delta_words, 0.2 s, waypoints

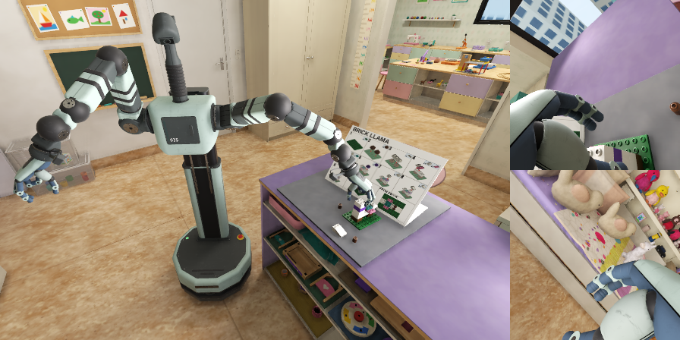R -626 419 539, 0 100 0, -87 0 -50, 47, tips 13 9 104, 20 69 105, 5 69 105, -8 34 55. L 375 609 700, 0 100 -1, -87 0 50, 48, tips 12 -9 105, 20 -70 106, 6 -69 105, -8 -34 55. Base. Camera 752, -2 55 84, 100 3 0

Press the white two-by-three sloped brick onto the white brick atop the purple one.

R right 0 open 1t500500500i500500500m500501500r500500500 L left 18 down 8 near 11 ccw 14 close 1t500500499i500500500m500500500r500500500 B500500500
